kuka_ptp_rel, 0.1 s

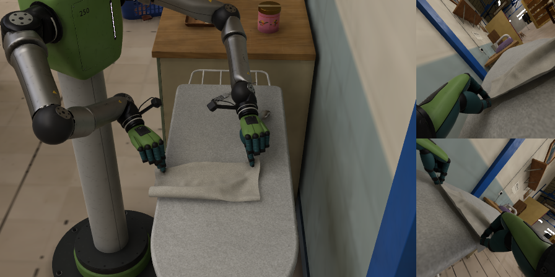R joints 77 35 -123 128 3 -109 127, 459 -170 903, 45 -18 -88, 81 -33 48, 0, tips 14 41 125, 16 52 126, 6 45 63, -10 43 56, -22 42 51. L joints 68 29 -93 78 23 -7 51, 669 -12 907, 36 -38 -85, -58 62 -53, 0, tips 14 -40 125, 16 -52 126, 7 -45 63, -10 -43 56, -22 -42 51. Camera 1206 -1059 1924, -43 65 -62, 84 54 -1

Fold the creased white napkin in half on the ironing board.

R: PTP_REL {A1 -0.08, A2 0.01, A3 -0.05, A4 -0.02, A5 -0.10, A6 0.00, A7 0.04}
L: PTP_REL {A1 0.02, A2 0.06, A3 -0.05, A4 -0.03, A5 0.03, A6 0.10, A7 0.00}
